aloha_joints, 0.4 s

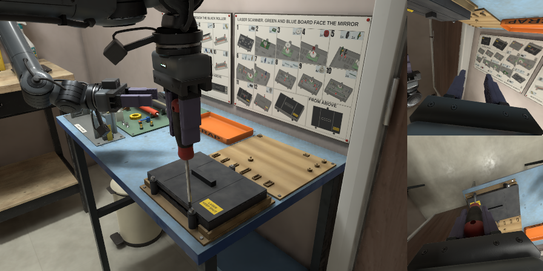R joints -36 11 -14 128 33 -91 -7, 214 -239 192, 0 0 -100, 14 99 0, 32. L joints 7 33 -90 76 52 28 40, 317 54 162, 70 -71 0, 71 70 0, 44. Torso joints 728. Base. Camera -34 -605 385, 56 72 -41, 78 -63 -3
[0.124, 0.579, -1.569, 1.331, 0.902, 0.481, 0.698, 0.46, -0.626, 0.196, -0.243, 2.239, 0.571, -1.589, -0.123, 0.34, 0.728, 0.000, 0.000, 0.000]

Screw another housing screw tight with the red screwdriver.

[0.123, 0.578, -1.569, 1.329, 0.902, 0.482, 0.698, 0.46, -0.662, 0.094, -0.115, 2.249, 0.258, -1.581, -0.889, 0.00, 0.728, 0.000, 0.000, 0.000]
